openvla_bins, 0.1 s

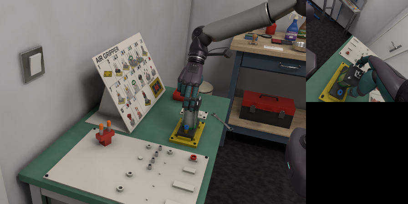R 137 0 1032, -7 89 45, -33 41 -85, 76, tips 15 1 125, 24 93 125, 6 92 126, -10 40 65, -22 39 60. Base. Camera 588, 6 -89 -46

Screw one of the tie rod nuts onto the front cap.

128 125 126 128 128 128 202 128 128 128 128 128 128 128 128 128 128 128 128 128 128 128 128 128 128
